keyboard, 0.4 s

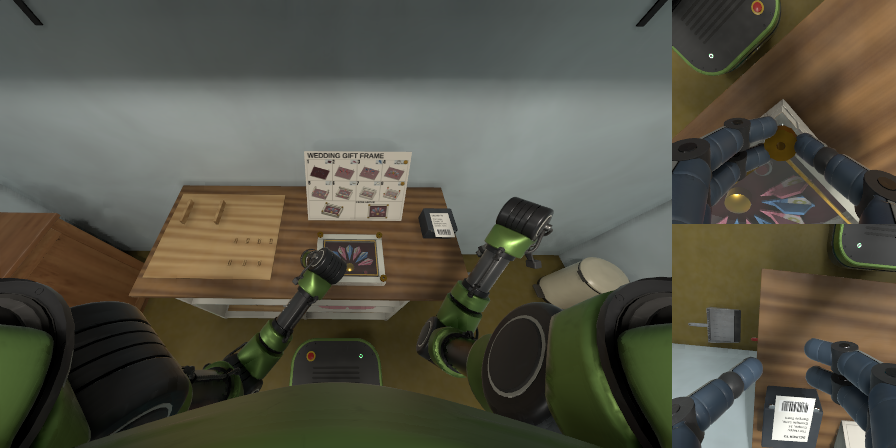R 469 624 277, 0 100 -1, -98 0 -18, 31, tips 0 -25 145, 12 24 147, -12 24 146. L -71 773 269, 0 100 1, -70 0 72, 13, tips 0 16 144, 12 -14 146, -12 -16 146. Base. Head 0 57. Camera 1654, 0 85 53, 100 0 0

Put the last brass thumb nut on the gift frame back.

R> x1 L> f11 x13
